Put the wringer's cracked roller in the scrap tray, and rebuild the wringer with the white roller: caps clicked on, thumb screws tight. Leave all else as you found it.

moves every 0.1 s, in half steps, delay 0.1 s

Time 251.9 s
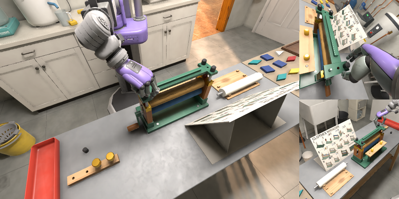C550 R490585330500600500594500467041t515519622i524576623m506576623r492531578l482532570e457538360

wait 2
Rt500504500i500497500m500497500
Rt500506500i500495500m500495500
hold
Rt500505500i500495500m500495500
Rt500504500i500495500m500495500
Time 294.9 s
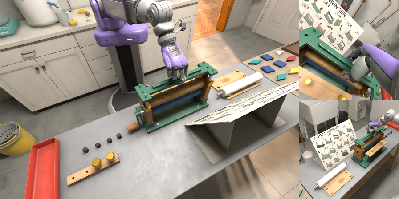C550 R521589353500600500543500410037t515522622i524574623m507574623r492532578l482532570e492542397

Rt500504500
Rt500504500
Rt500499500
Rt501511497i500494500m499492498r500499499l501500499
Rt503527490i499485498m499484495r500499496l501499497
Rt505538481i498479495m499477491l502499496
Rr500499496l502499496
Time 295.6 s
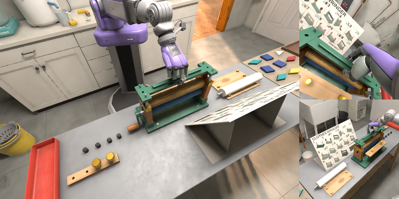C550 R521589353500600500543500410031t515526621i524572623m506572623r492531577l482532569e492542397

Rt505538481i498479494m499477491r500499496l502500496
Rr500499496l501499496
Rr500499496l501499496
R498496501r500499496l501499496
R498492501r500499496
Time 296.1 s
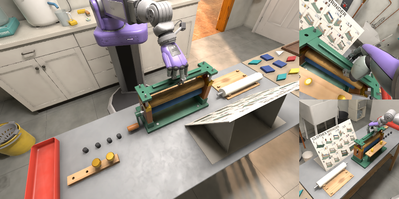C550 R521589353500600500543500409029t515527621i524572623m507572623r492529571l483530562e492542397

R498490501i497479495r500499496
R498488501r500499496l500501499
R498488501
R500488500
R498488501r499500497l500501499
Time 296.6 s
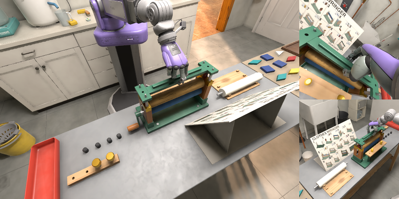C550 R521588353500600500543500410030t515527622i523572623m507572623r493528566l483530558e492541397

R496488501
R496490501
hold
hold
R499490503
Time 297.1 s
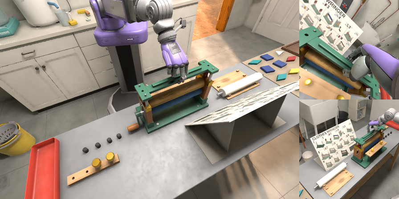C550 R521587353500600500543500410029t515527622i523572623m507572623r492528564l483531557e492540397

R497486503
R496482501
R496482501
R498478501
R499476503
